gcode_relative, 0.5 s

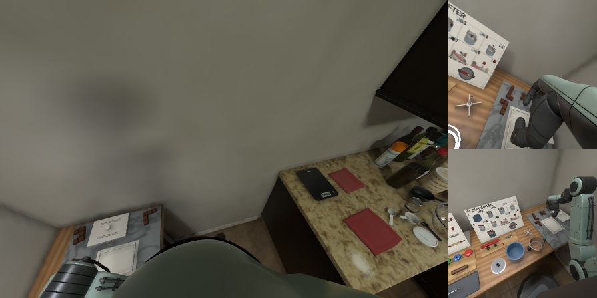R 262 391 258, 0 0 -100, 36 93 0, 18, tips 22 30 129, 23 82 130, 8 52 90, -13 48 80. Base. Head -22 46. Camera 103 -29 917, 64 -26 -72, -37 -93 0

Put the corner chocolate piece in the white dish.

G91 G1 X0.0 Y0.0 Z0.0 A0.0 B0.0 C0.0 S18.7
M100 (base) 124.3 -3.0 -2.8
